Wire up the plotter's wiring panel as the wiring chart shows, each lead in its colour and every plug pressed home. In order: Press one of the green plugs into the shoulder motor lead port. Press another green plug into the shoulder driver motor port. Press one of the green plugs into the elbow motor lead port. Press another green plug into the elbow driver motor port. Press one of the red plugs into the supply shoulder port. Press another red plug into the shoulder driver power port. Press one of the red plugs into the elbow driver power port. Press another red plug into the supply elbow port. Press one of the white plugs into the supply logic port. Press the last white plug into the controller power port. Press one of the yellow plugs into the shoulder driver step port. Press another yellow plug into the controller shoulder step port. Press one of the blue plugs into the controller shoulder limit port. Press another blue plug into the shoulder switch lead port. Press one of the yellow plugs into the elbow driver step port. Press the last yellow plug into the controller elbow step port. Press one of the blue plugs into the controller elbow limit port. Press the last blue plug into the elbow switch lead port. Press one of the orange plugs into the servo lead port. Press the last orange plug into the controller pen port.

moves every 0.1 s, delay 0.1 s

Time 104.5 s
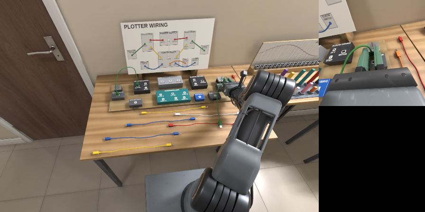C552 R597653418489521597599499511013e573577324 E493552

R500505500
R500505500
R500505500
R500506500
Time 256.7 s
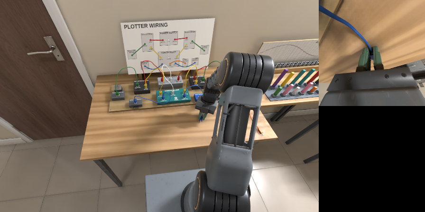C552 R557672367492598482591499459010e548560321 E493552

hold
R500494501
R500486502501500500500
R502477504506498497500
R506472507512496494500
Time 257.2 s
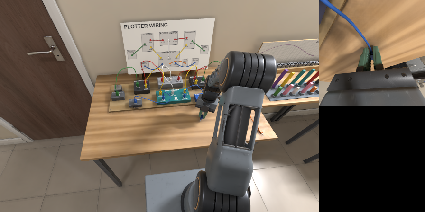C552 R557666368494599485592499460010e547557317 E493552

R512470510518494491500
R518472511523493489500
R523478511525494488500
R528484511526494488500
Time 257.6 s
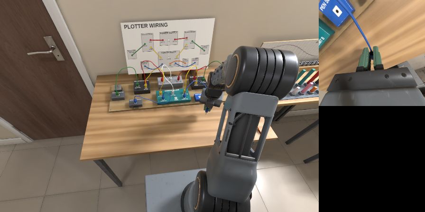C552 R564654373509598516595496468010e546547305 E493552

R533490511526494489500
R535492512526493490500
R530494515526491492500
R525494518527490493500
